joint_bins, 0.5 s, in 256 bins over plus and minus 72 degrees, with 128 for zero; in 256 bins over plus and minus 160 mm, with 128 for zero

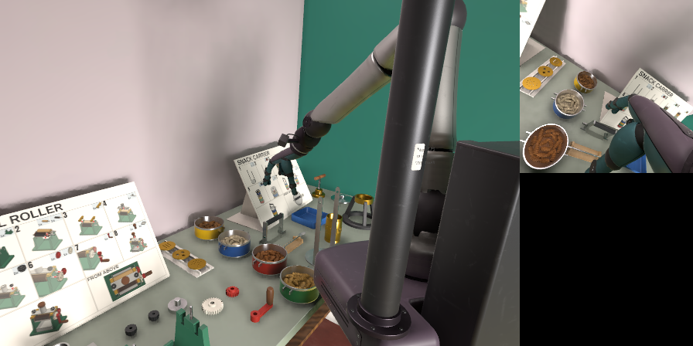R joints 22 19 39 116 -5 14 -14, 498 141 251, 0 -1 -100, 87 50 -1, 96, tips 15 -12 123, 24 105 124, 6 106 125, -10 40 67, -22 39 60. Torso joints 755. Base. Camera -397 414 582, 93 -22 -30, -22 -98 2

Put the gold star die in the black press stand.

115 171 142 99 110 143 93 255 128 128 128 128 128 128 128 128 128 128 128 128 128 128 128 128 128 128 128
